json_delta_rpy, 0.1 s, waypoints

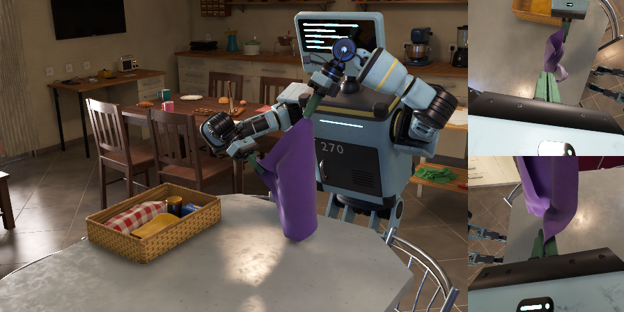R 516 -90 1115, -4 77 -63, 99 13 10, 2. L 497 67 1322, 31 -38 -87, -95 -8 -30, 1. Base. Camera 1773 805 1685, -74 -59 -32, -62 79 -3

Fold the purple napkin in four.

{"right": {"position": {"x": -41.9, "y": -42.1, "z": 92.5}, "rotation": {"roll": -32.0, "pitch": -19.5, "yaw": -9.2}, "grip": 0.00}, "left": {"position": {"x": -27.8, "y": 76.6, "z": -48.2}, "rotation": {"roll": -17.9, "pitch": -6.1, "yaw": -9.3}, "grip": 0.00}}
